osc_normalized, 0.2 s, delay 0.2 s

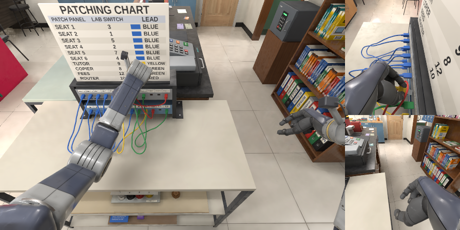R 458 -368 1061, 28 45 -85, 85 -53 0, 15, tips 15 26 124, 15 68 126, 6 43 74, -10 40 66, -21 39 60. L 685 203 997, 59 -7 -80, 29 -91 29, 0, tips 4 -37 124, 16 -56 126, 7 -46 63, -10 -44 56, -22 -42 51. Base. Head 0 47. Camera 113 -1 1493, 68 0 -73, 0 -100 0

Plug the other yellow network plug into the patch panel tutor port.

[0.000, 0.000, 0.000, 0.000, 0.000, 0.000, 0.68, 0.000, 0.000, 0.000, 0.000, 0.000, 0.000, 0.000, 0.000, 0.000, 0.000, 0.000, 0.000, 0.000, 0.000, 0.000, 0.000, 0.000, 0.000, 0.000, 0.000, 0.000, 1.00, 0.005, -0.036, -0.013, 0.007, 0.035, -0.020, 0.000, 0.000, 0.000, 0.000, 0.000, 0.000, 0.000, 0.000, 0.000, 0.000, 0.000, 0.000, 0.000, 0.000]
